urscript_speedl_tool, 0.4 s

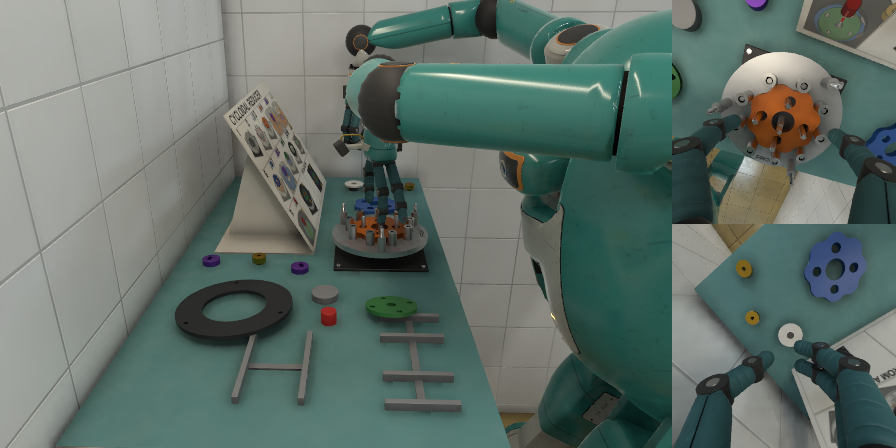R 57 329 1284, 0 100 0, -56 0 -83, 21, tips 0 -20 146, 12 19 147, -12 19 146. L 78 359 926, 2 100 -2, -23 2 97, 120, tips 0 58 145, 12 -55 147, -12 -103 128. Base. Camera 452, 0 39 92, 100 0 0

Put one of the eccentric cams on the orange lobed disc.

speedl(in_tool([0.016, 0.050, -0.053, 0.00, 0.00, -0.03]), a=5) # right
rq_move(171) # right
set_thumb([0.000, -0.028, 0.000]) # right
set_index([0.000, 0.023, 0.000]) # right
set_middle([0.000, 0.025, 0.001]) # right
speedl(in_tool([0.073, -0.065, -0.011, -0.01, 0.00, 0.00]), a=5) # left
rq_move(14) # left
set_thumb([0.000, 0.000, 0.000]) # left
set_index([0.000, 0.000, 0.000]) # left
set_middle([0.000, 0.000, 0.003]) # left
set_base([0.000, 0.000, 0.000])
